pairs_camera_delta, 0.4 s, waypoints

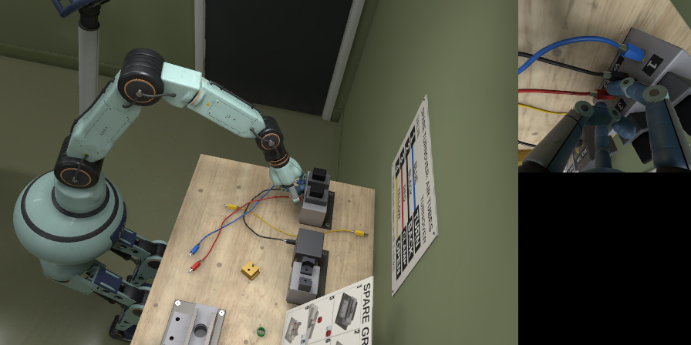R 111 72 1378, 35 69 63, 90 -6 -44, 27, tips 0 28 102, 17 2 141, -18 4 141. Camera 1137, 10 -64 -76

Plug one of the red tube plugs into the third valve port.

position x=+0 y=+0 z=+0 grip=-6 thumb thumb_x=+0 thumb_y=+0 thumb_z=-2 index index_x=-8 index_y=+4 index_z=+4 middle middle_x=+2 middle_y=+2 middle_z=+3
